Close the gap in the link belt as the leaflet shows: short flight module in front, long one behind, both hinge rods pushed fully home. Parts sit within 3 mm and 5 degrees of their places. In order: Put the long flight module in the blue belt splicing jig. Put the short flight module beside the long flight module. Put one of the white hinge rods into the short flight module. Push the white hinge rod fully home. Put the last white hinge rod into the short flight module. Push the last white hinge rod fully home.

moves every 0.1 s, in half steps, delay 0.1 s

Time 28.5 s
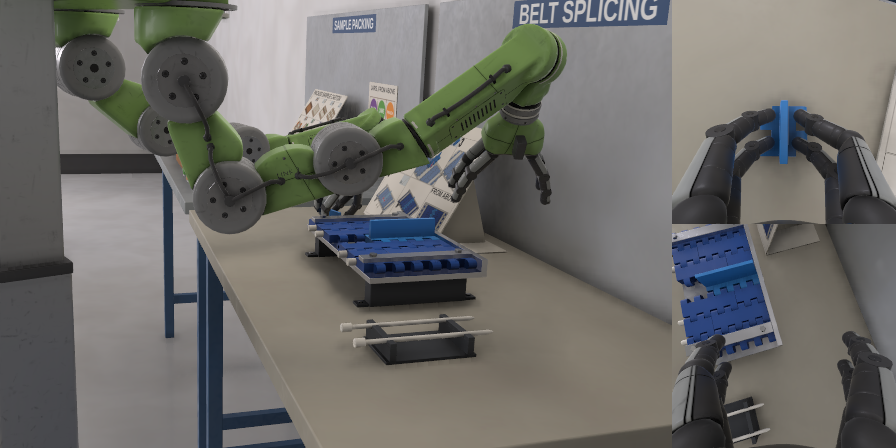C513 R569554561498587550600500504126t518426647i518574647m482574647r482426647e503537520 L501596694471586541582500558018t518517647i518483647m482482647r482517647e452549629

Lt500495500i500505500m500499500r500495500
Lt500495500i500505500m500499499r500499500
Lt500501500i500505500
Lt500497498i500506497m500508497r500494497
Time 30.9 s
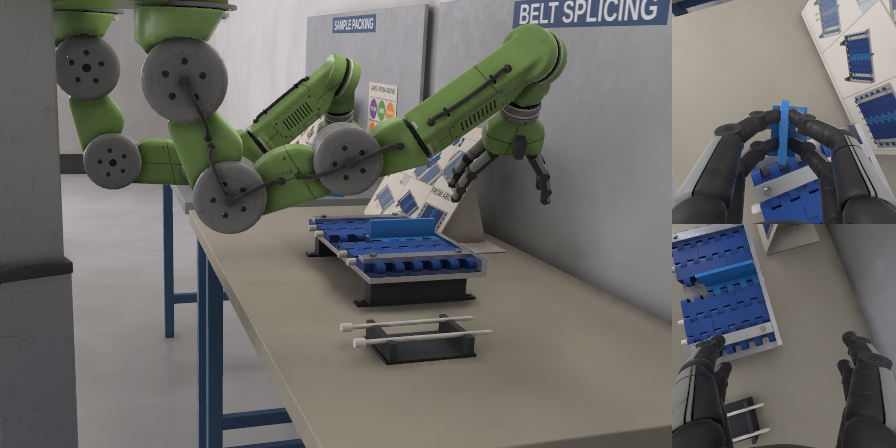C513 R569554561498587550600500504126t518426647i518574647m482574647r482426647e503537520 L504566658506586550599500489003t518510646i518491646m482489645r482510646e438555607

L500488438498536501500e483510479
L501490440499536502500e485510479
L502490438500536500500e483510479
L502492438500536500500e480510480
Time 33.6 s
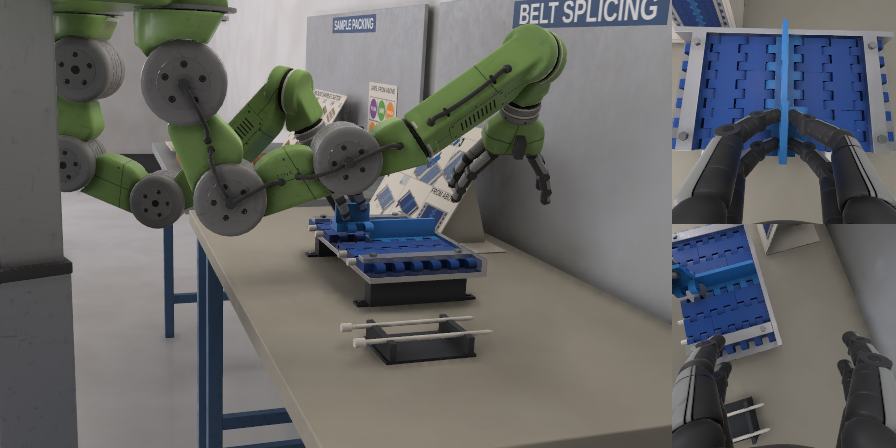C513 R569554561498587550600500504126t518426647i518574647m482574647r482426647e503537520 L509573600548587515529500404003t518510646i518491646m482489645r482510646e421569592

L494516498
L496516499500498500500
L498512501
L498508501
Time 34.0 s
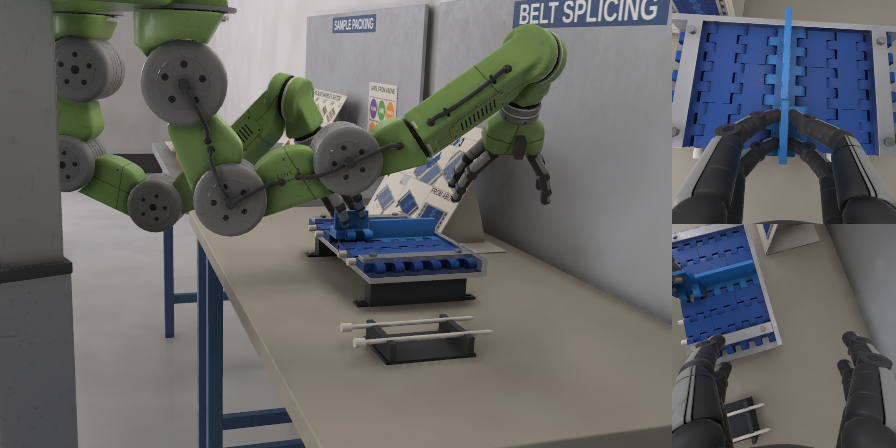C513 R569554561498587550600500504126t518426647i518574647m482574647r482426647e503537520 L509576600547587515532499405003t518510646i518491646m482489645r482510646e420571591

L499504502
L501502502
L501500502r500481491
L502500501
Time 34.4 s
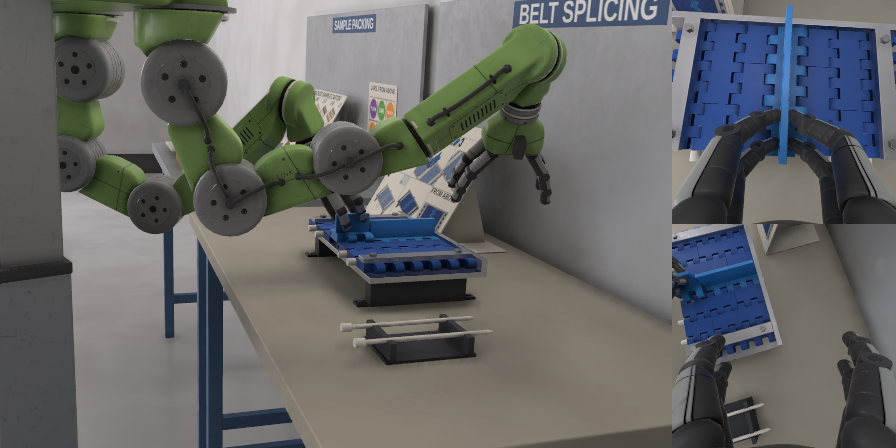C513 R569554561498587550600500504126t518426647i518574647m482574647r482426647e503537520 L510577600547587515532499405003t518510646i518491646m482489645r482510646e420571591

L500504500
L496508501
L496512501
L496510499
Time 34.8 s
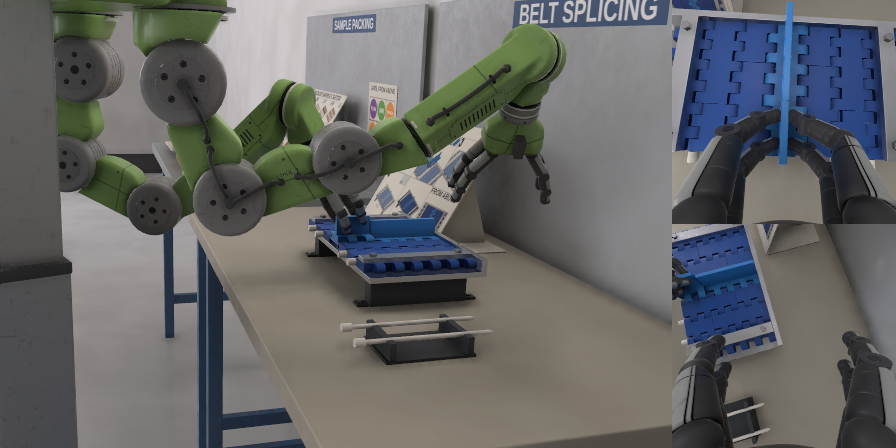C513 R569554560498587550600500504126t518426647i518574647m482574647r482426647e503537520 L510579600547587515532499405003t518510646i518491646m482489645r482510646e420572591

L496508499
L496506501
L496504501
hold
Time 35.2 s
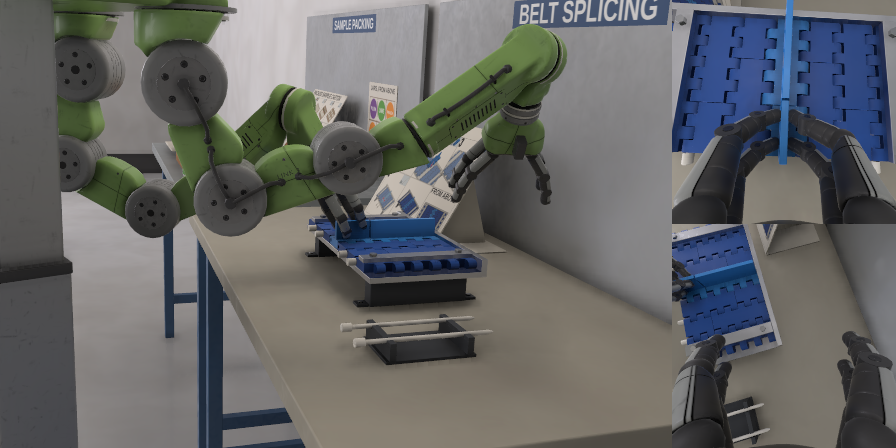C513 R569554561498587550600500504126t518426647i518574647m482574647r482426647e503537520 L510581600547587515532499405003t518510646i518491646m482489645r482510646e419573591

hold
Lt500488494i500518491m500517492r500485494
Lt500496498i500506497m500506497r500495498
Lt500501500i500499500m500499500r500501500
Lt500501500i500499500m500499500r500501500
Lt500502500i500499500m500499500r500502500
Lt500502500i500498500m500498500r500502500
Lt500506500i500493500m500494500r500506500
Lt500507500i500491500m500492500r500509500
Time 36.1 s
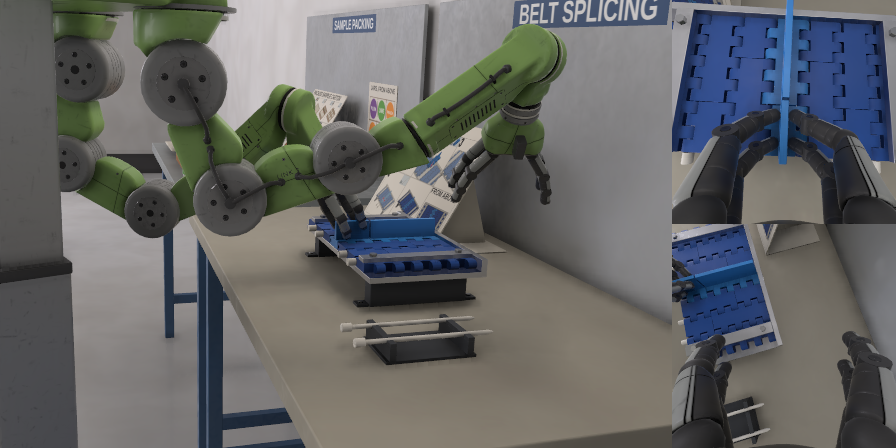C513 R569554561498587550600500504126t518426647i518574647m482574647r482426647e503537520 L510581600547587515532499405009t519513646i518488646m482486646r482512646e419573591

Li500493500m500491501r500510501
Lm500492501r500509501
R499498498 L498496499m500496501
R504496485500504500500 L496484499m500502500r500505501
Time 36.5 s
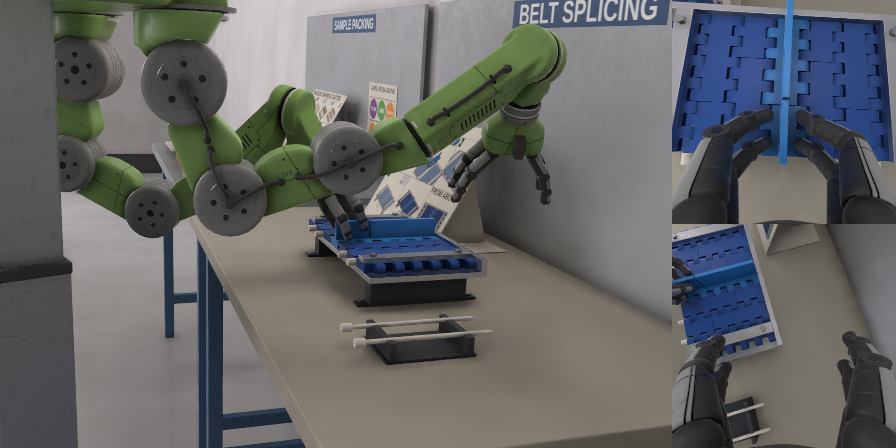C513 R569554561498587550600500504126t518426647i518574647m482574647r482426647e503537520 L510581600547587515532499405023t519519646i518480646m482478646r482520646e419573591

R513492468500510500500 L492470498r500501501
R525488447500516500500e508488477 L490450497m500503500r500497500e504488499
R534486428500522500500 L495438495500502500500r500496500
R539484415500526500500 L524442486500506500500
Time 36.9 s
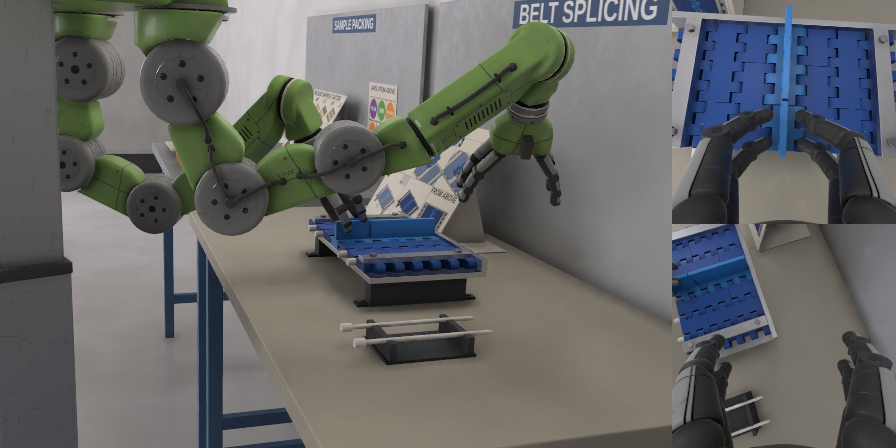C513 R573553554502587550600500497126t518426647i518574647m482574647r482426647e504535517 L509575600547587515532499405024t519520646i518480646m482479646r482523647e420571591

R543486408500528500500 L554456477502512501500
R542484404501528498500e516488457 L566470476501512498500
R536484402499530498500e512486456 L561482479501512498500
R526482401498530499500e512492456 L545488485501510498500e528488497
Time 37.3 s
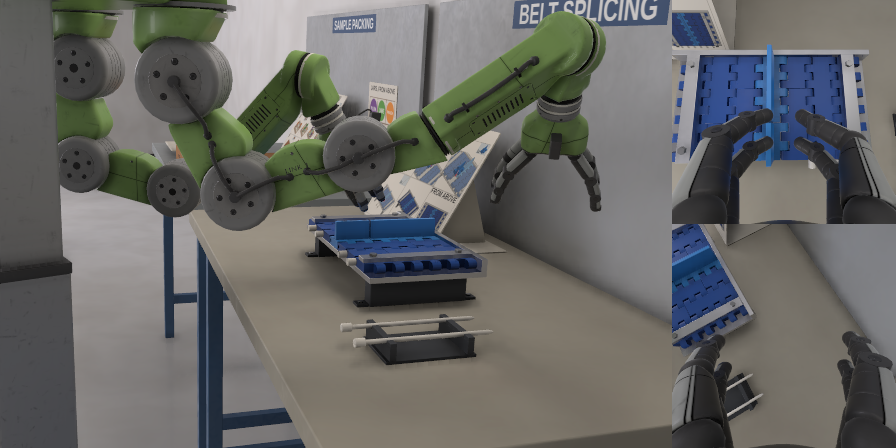C513 R583550534511586549597500477126t518426647i518574647m482574647r482426647e508533508 L518565596548587512526500403024t519520646i518480646m482480646r482520647e431563590

R519480399498530499500e510492455 L528492489e521486497
R511480397501530498500 L512494495499502498500e511494499
R507482396501528498500 L501496498e504500499
R501482395498528499500 Le502502501
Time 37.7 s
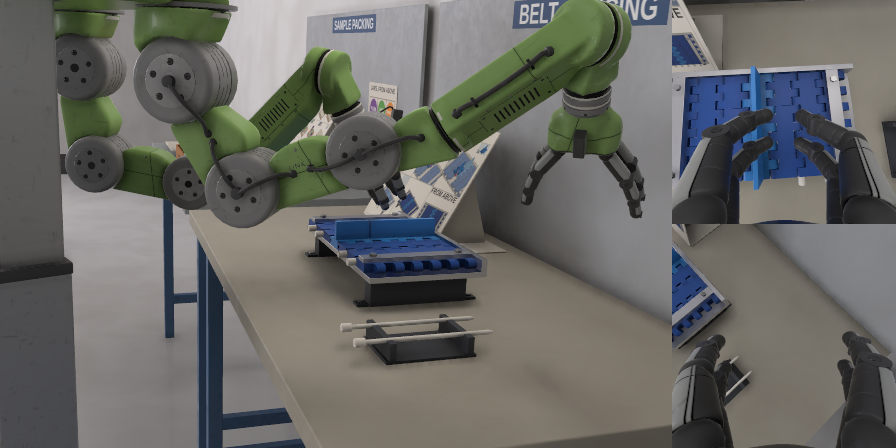C513 R589546512522587545590500456126t518426647i518574647m482574647r482426647e510531499 L526564593549587510521500402024t519520646i518480646m482480646r482520647e437559589

R495482395498530499500
R489482396500530500500
R482482398500528500500
R473482398498530499500
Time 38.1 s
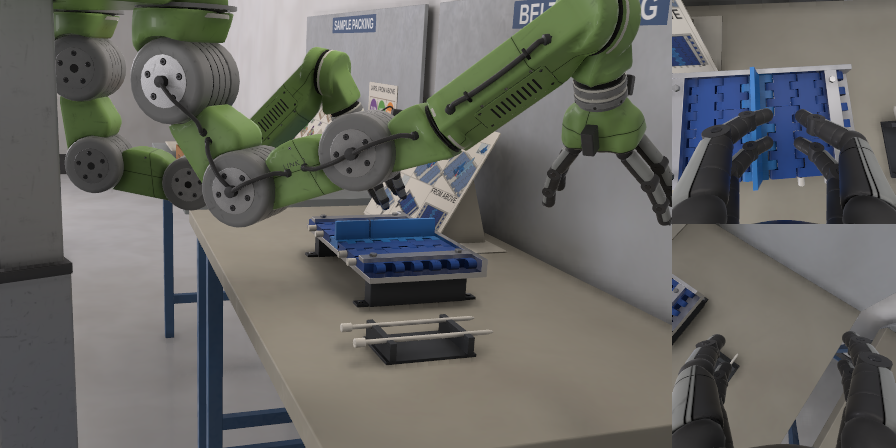C513 R589543488531587539578500437126t518426647i518574647m482574647r482426647e509529488 L526564593549587510521499402024t519520646i518480646m482480646r482520647e437560590

R467482398498530499500
R462482403498530499500
R455482405500530500500
R448484408500530500500
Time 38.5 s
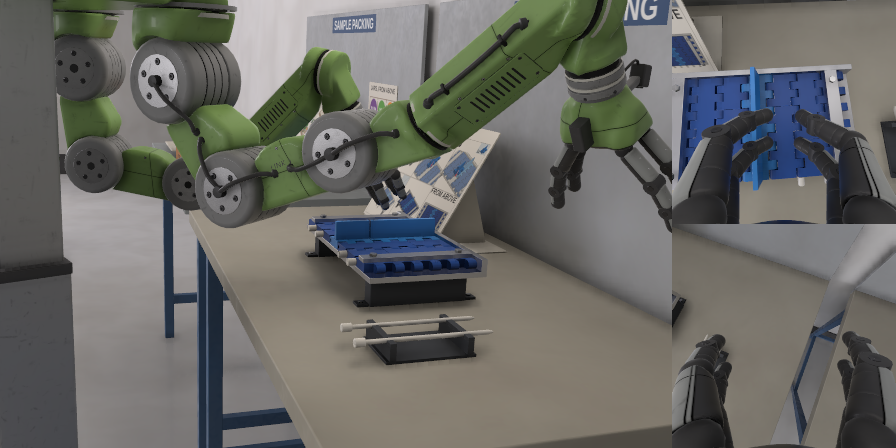C513 R583539466539587531562500422126t518426647i518574647m482574647r482426647e504529479 L526564593549587510521499402024t519520646i518480646m482480646r482520647e437560590

R443482410498530499500
R438482415500530500500e462494471
R432482420500530500500e460492473
R426482422500530500500e459494477
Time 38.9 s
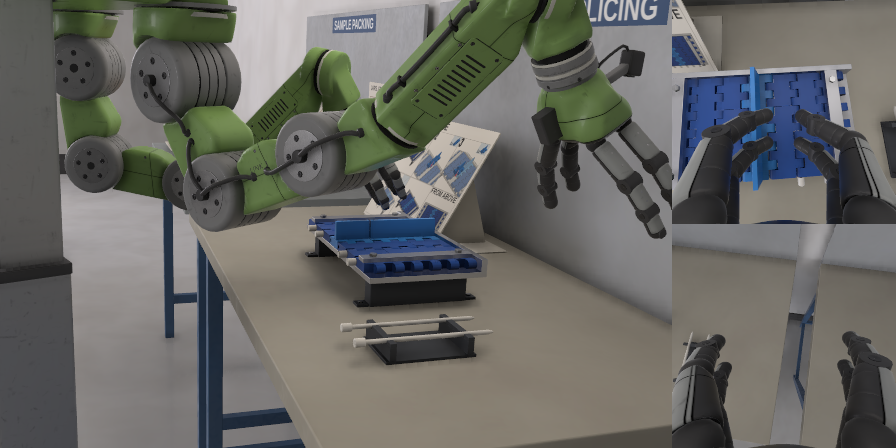C513 R572536446546586522543500410126t518426647i518574647m482574647r482426647e496528472 L526564593549587510521499402024t519520646i518480646m482480646r482520647e436559590

R422484427499530502500
R428484435499526502500
R437486442499524502500
R452490456500518500500
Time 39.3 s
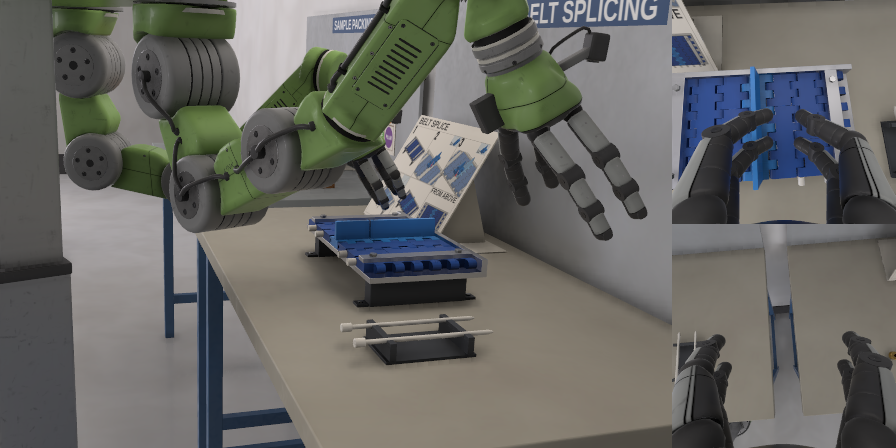C513 R557532429549586511522500402126t518426647i518574647m482574647r482426647e487527467 L526564593549587510521499402024t519520646i518480646m482480646r482520647e436559590

R464492472500512500500
R481494487
hold
hold
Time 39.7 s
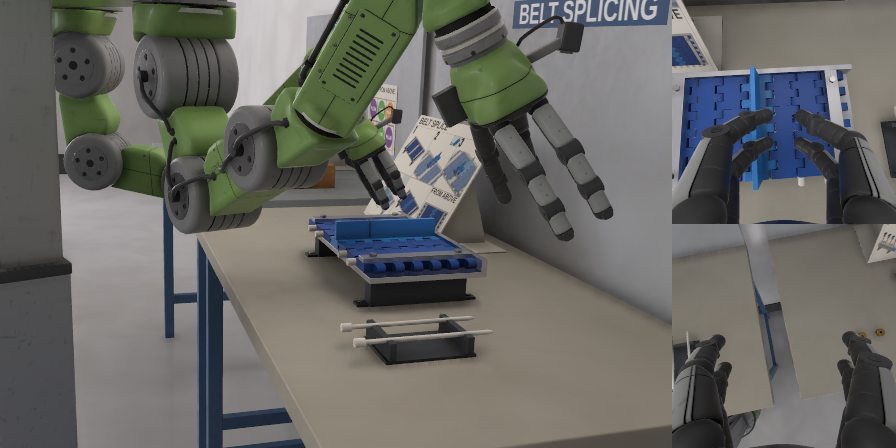C513 R549531422550586507512501401126t518426647i518574647m482574647r482426647e483527465 L526564593549587510521499402024t519520646i518480646m482480646r482520647e436559590

hold
B497499503
B488496511
B476490523
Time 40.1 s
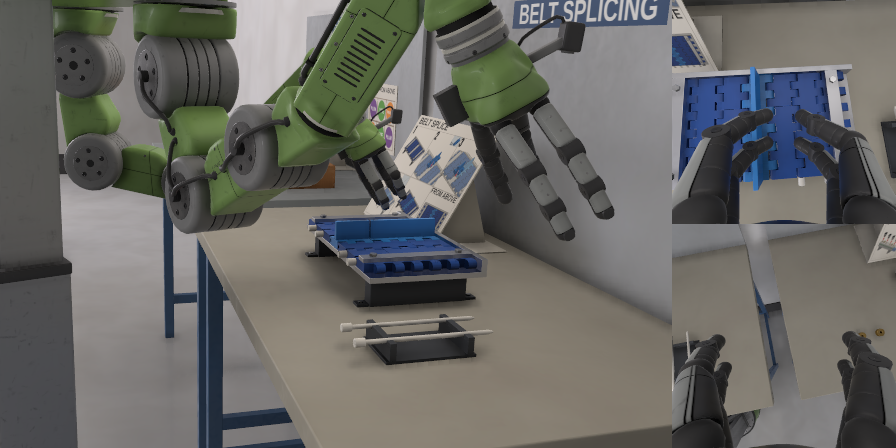C513 R550531423550587507513500401126t518426647i518574647m482574647r482426647e483527465 L526564593549587510521499402024t519520646i518480646m482480646r482520647e436559589

R489498493500502500500 B464485534
B455481543
B448478550
R496498499 B444475554
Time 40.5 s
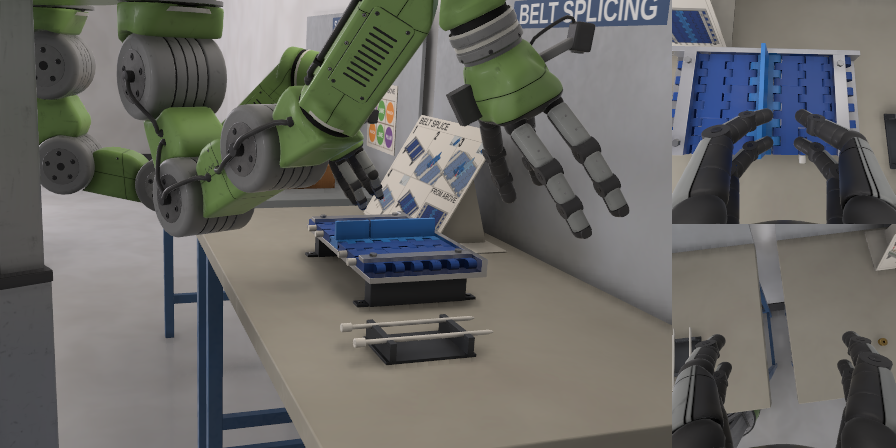C513 R552531424549587511521500402126t518426647i518574647m482574647r482426647e482527460 L513564591548587515530499405024t519520646i518480646m482480646r482520647e423559579

B443475556
B446476554
B451479548
B459482540
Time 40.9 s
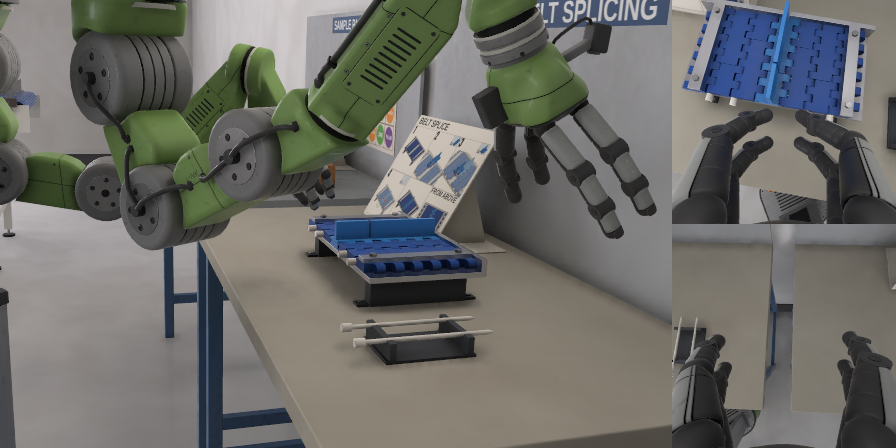C513 R557531426546587519537500407126t518426647i518574647m482574647r482426647e482527451 L490563584545586523546500411024t519520646i518480646m482480646r482520647e405559559

B469487530
B480492519
hold
hold
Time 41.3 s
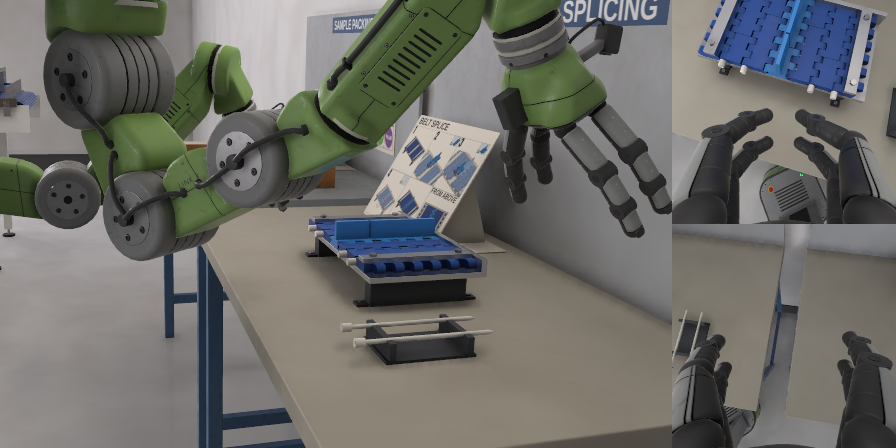C513 R559531427544587523546501411126t518426647i518574647m482574647r482426647e482527445 L478563578543586527554500416024t519520646i518480646m482480646r482520647e395559545

L500504506r500499500 B500500500
L509504490500502500500t500499500i500503500m500502500r500497499
L517504467501504498500t500494498i500510497m500509497r500490497
L527506447503506497500t500499499i500502499m500502499r500497499
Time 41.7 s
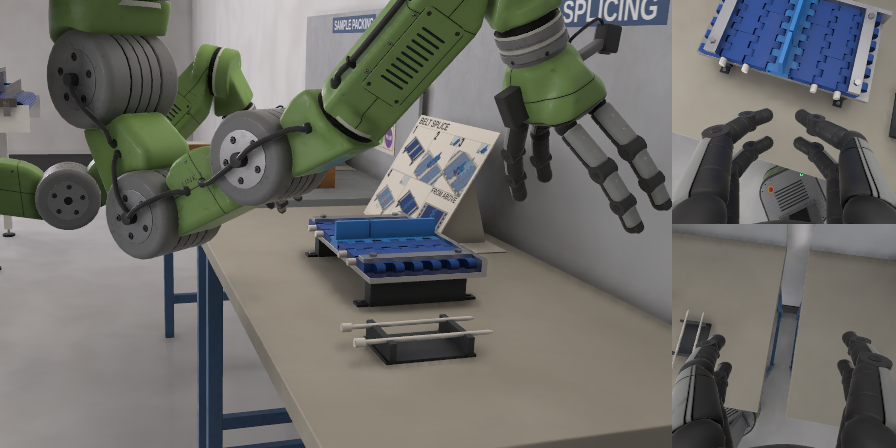C513 R560531429544587523546500411126t518426647i518574647m482574647r482426647e483527445 L479564579542587526554499416023t519519646i518480646m482480646r482519646e395559544

L536512435503508497500t500501501i500498501m500499501r500502501
L546518429501508496500
L551520425501510496500
L555520419502512494500
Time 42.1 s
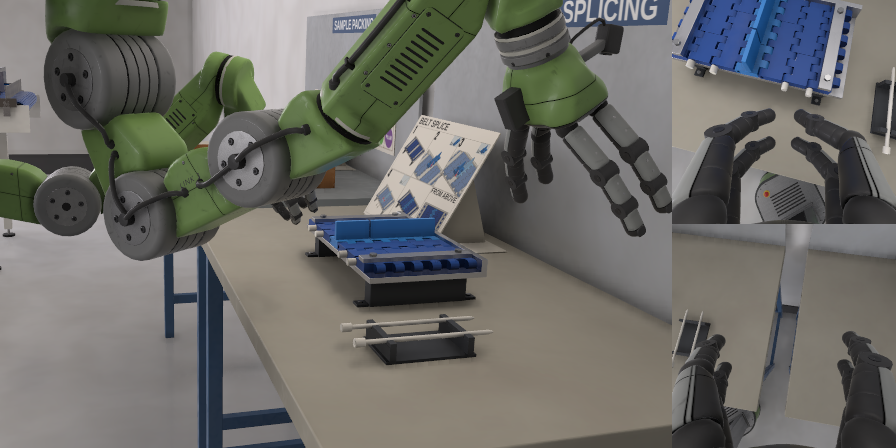C513 R560531428544587523546500411126t518426647i518574647m482574647r482426647e483527445 L487567566545585526549500413021t519519646i518482646m482482646r482518646e398561539

L553520417502512494500
L551520416502510494500
L551518416502510494500
L553520417502512494500
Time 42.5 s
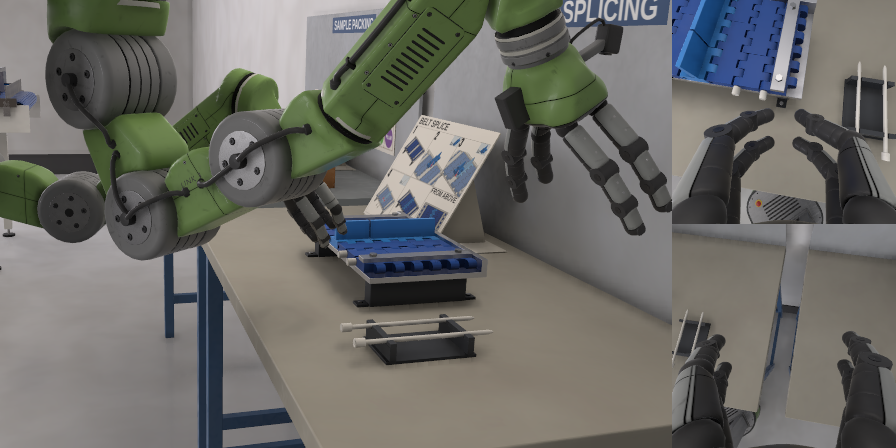C513 R560531428544587523546500411126t518426647i518574647m482574647r482426647e483527445 L500572548550584523542500409022t519519647i518481647m482481647r482519647e403561532

L553520417502512494500
L553520419502510494500
L552520421502510494500
L545524431500510494500
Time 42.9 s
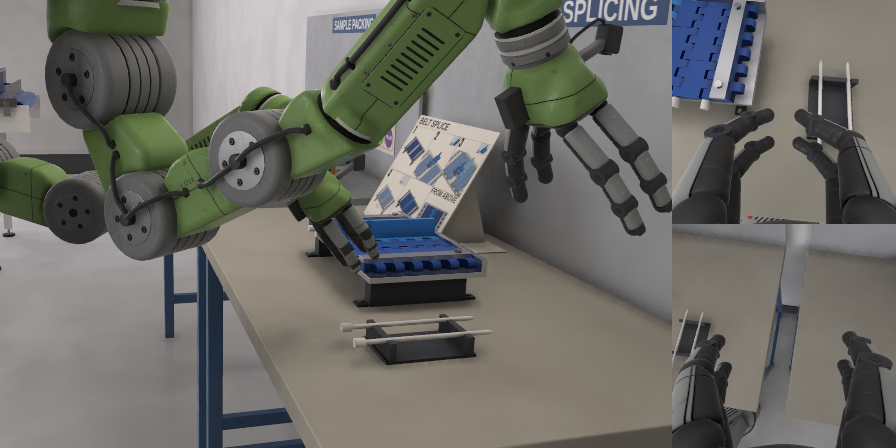C513 R560531428544587523546500411126t518426647i518574647m482574647r482426647e483527445 L512577530553582521535500406022t519519647i518481647m482481647r482519647e409559524

L539528446500508494500
L527530470499506496500
L513526489
L504516501
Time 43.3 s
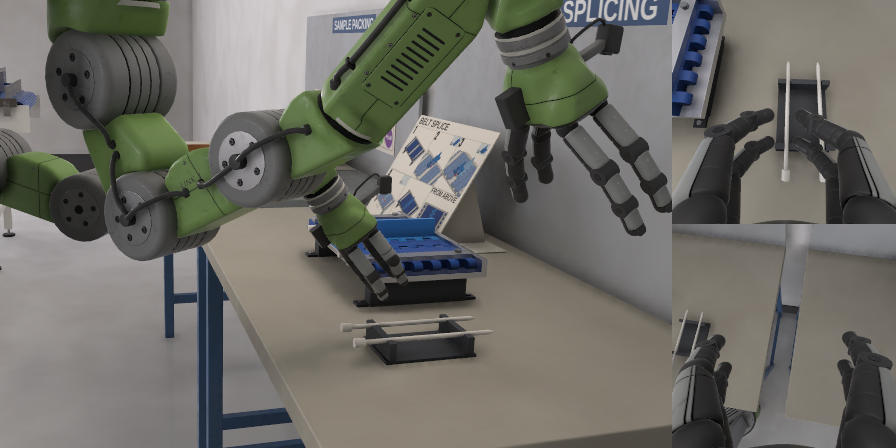C513 R560531428544587523546500411126t518426647i518574647m482574647r482426647e482527445 L521583519556581518530500405022t519519647i518481647m482481647r482519647e413557520

L499504502501500498500
hold
hold
hold
